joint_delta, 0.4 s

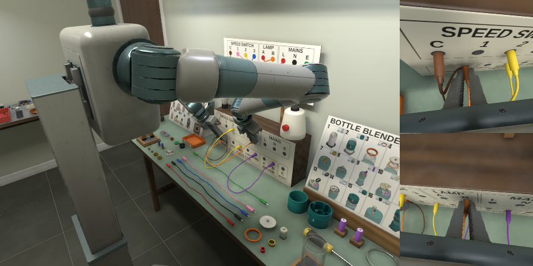R joints 79 17 -117 102 -145 58 -67, 637 8 988, 50 18 -84, 0 -98 -21, 11. L joints 71 45 -118 99 22 -31 104, 635 233 908, 50 -27 -82, 0 -95 31, 11. Torso joints 945. Camera -159 -741 1592, 49 74 -45, 81 -58 -7

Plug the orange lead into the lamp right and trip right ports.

R500500500500502499499516 L500500499498502503499516
